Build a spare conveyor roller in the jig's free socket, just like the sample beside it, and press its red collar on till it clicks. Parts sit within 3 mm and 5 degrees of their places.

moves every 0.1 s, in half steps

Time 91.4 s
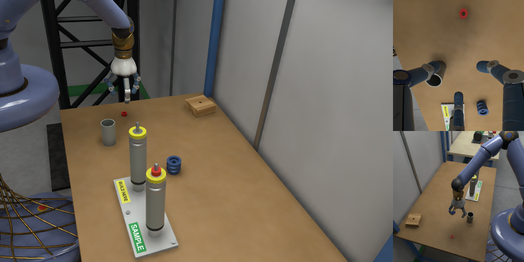C535 R448657521499600499599501483069t500457647i537521647m464521646e419542467

R473546588501502498500
R474556584e551558548
R477570574e561590526
R484580559e556596527
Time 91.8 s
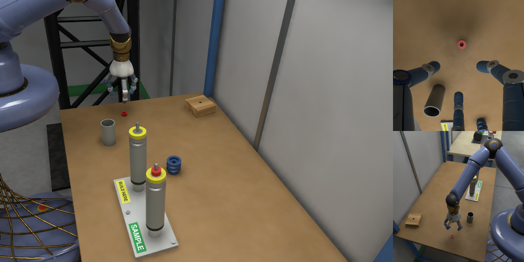C535 R443669539499600499598500482069t500457647i537521647m464521646e430555478

R487584541e541578533
R492582527503502497500e527560534
R496564512e517542524
R500542503e509526515
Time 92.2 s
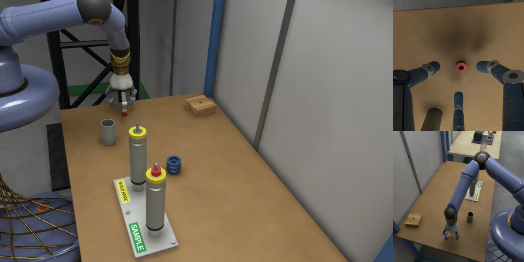C535 R441684545500600499598500482069t500457647i537521647m464521646e437569485

R501520498
hold
hold
hold
hold
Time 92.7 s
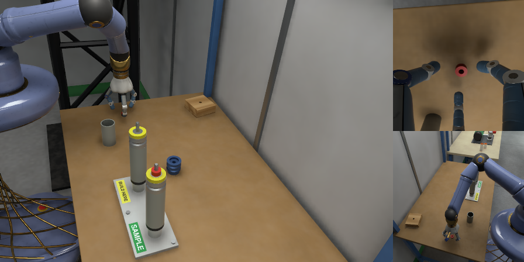C535 R441688545500600500598500482069t500457647i537521647m464521646e438570486

R506512502t500503500i497499500m502498500
R509524505t500508500i492496500m507496500
R507528503t500512500i489494500m510494500
R503526500t500503499i495497499m505497499
